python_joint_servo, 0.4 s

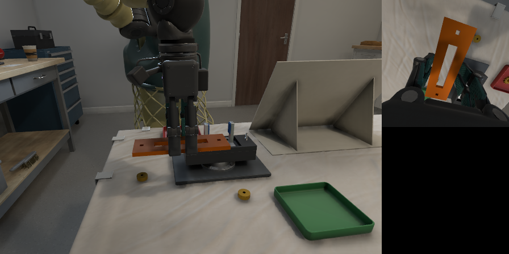R joints 124 47 38 98 -68 -63 -33, 770 -368 150, 0 0 -100, -92 38 0, 57. Torso joints 591. Base. Camera 1126 -552 334, -80 47 -37, 51 86 -1
arm.servo_j([2.173, 0.821, 0.655, 1.703, -1.194, -1.102, -0.576])
arm.gripper.move(0.057)
torso.move(0.591)
base.move(0.000, 0.000, 0.000)

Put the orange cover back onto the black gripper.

arm.servo_j([2.209, 0.786, 0.668, 1.808, -1.196, -1.092, -0.454])
arm.gripper.move(0.046)
